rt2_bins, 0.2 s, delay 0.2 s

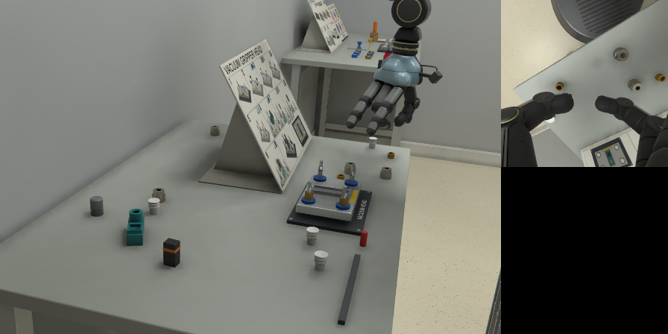R 270 -235 103, 2 4 -100, 42 91 4, 28, tips 0 -27 158, 30 125 157, 0 25 160, -30 124 157. Base. Camera 49 1141 488, 37 -86 -35, -91 -41 5

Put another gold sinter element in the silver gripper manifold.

0 128 119 111 128 128 128 208 128 128 128 128 128 128 128 128 128 128 128 128 128 128 128
